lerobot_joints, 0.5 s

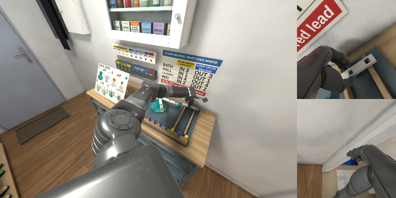R joints 126 23 -75 56 -99 101 -148, 541 -176 609, -1 0 -100, 100 0 -1, 96, tips 15 -12 123, 21 106 124, 4 106 125, -13 107 122, -28 104 102. L joints 65 51 -80 60 50 -48 56, 601 478 41, 0 -1 -100, -86 -52 1, 15, tips 15 -32 125, 24 -62 125, 6 -61 126, -10 -40 63, -21 -39 57. Torso joints 397. Base. Head 65 40. Camera 29 78 638, 32 69 -65, 90 -43 0
{"right_j1.pos": 125.9, "right_j2.pos": 22.9, "right_j3.pos": -75.3, "right_j4.pos": 55.7, "right_j5.pos": -98.7, "right_j6.pos": 101.3, "right_j7.pos": -148.2, "right_grip.pos": 100, "right_thumb_x.pos": 15.0, "right_thumb_y.pos": -11.9, "right_thumb_z.pos": 123.1, "right_index_x.pos": 21.1, "right_index_y.pos": 105.6, "right_index_z.pos": 124.2, "right_middle_x.pos": 4.0, "right_middle_y.pos": 106.2, "right_middle_z.pos": 125.3, "right_ring_x.pos": -12.5, "right_ring_y.pos": 106.7, "right_ring_z.pos": 121.6, "right_little_x.pos": -28.2, "right_little_y.pos": 104.3, "right_little_z.pos": 102.2, "left_j1.pos": 64.9, "left_j2.pos": 50.6, "left_j3.pos": -80.2, "left_j4.pos": 59.9, "left_j5.pos": 50.0, "left_j6.pos": -48.3, "left_j7.pos": 56.2, "left_grip.pos": 16, "left_thumb_x.pos": 15.3, "left_thumb_y.pos": -31.7, "left_thumb_z.pos": 124.6, "left_index_x.pos": 23.6, "left_index_y.pos": -62.0, "left_index_z.pos": 125.2, "left_middle_x.pos": 6.4, "left_middle_y.pos": -61.4, "left_middle_z.pos": 125.8, "left_ring_x.pos": -9.9, "left_ring_y.pos": -39.8, "left_ring_z.pos": 63.1, "left_little_x.pos": -21.0, "left_little_y.pos": -39.3, "left_little_z.pos": 56.8, "t1.pos": 396.6, "forward.pos": 0.0, "left.pos": 0.0, "turn_left.pos": 0.0, "pan.pos": 64.8, "tilt.pos": 40.5}

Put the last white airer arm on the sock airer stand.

{"right_j1.pos": 125.9, "right_j2.pos": 23.0, "right_j3.pos": -75.3, "right_j4.pos": 56.0, "right_j5.pos": -98.7, "right_j6.pos": 101.3, "right_j7.pos": -148.1, "right_grip.pos": 100, "right_thumb_x.pos": 14.9, "right_thumb_y.pos": -11.9, "right_thumb_z.pos": 123.1, "right_index_x.pos": 21.1, "right_index_y.pos": 105.6, "right_index_z.pos": 124.2, "right_middle_x.pos": 3.9, "right_middle_y.pos": 106.2, "right_middle_z.pos": 125.3, "right_ring_x.pos": -12.6, "right_ring_y.pos": 106.7, "right_ring_z.pos": 121.6, "right_little_x.pos": -28.2, "right_little_y.pos": 104.3, "right_little_z.pos": 102.2, "left_j1.pos": 68.8, "left_j2.pos": 58.4, "left_j3.pos": -77.5, "left_j4.pos": 72.5, "left_j5.pos": 46.4, "left_j6.pos": -64.7, "left_j7.pos": 69.6, "left_grip.pos": 0, "left_thumb_x.pos": 16.9, "left_thumb_y.pos": -49.5, "left_thumb_z.pos": 119.0, "left_index_x.pos": 22.7, "left_index_y.pos": -54.5, "left_index_z.pos": 122.5, "left_middle_x.pos": 5.9, "left_middle_y.pos": -52.2, "left_middle_z.pos": 122.1, "left_ring_x.pos": -9.8, "left_ring_y.pos": -40.4, "left_ring_z.pos": 58.1, "left_little_x.pos": -20.7, "left_little_y.pos": -39.5, "left_little_z.pos": 53.9, "t1.pos": 396.6, "forward.pos": 0.0, "left.pos": 0.1, "turn_left.pos": 0.0, "pan.pos": 64.7, "tilt.pos": 40.5}
